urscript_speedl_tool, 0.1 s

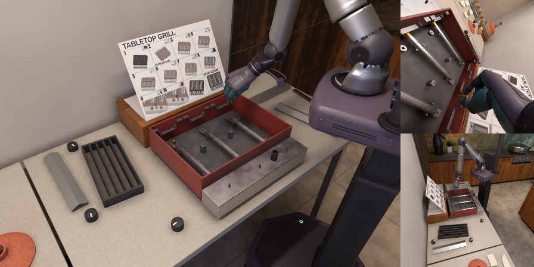R 124 647 1002, -24 90 36, -84 0 -55, 2, tips 16 34 125, 16 57 126, 7 44 67, -10 42 60, -21 40 55. Base. Camera 833, 0 64 77, 100 -1 0

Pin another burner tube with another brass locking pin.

speedl(in_tool([-0.003, 0.163, 0.086, -0.04, -0.63, -0.13]), a=5)
rq_move(255)
set_thumb([0.000, 0.000, 0.000])
set_index([0.000, 0.000, 0.000])
set_middle([0.000, 0.000, 0.000])
set_ring([0.000, 0.000, 0.000])
set_little([0.000, 0.000, 0.000])
set_base([0.000, 0.000, 0.00])
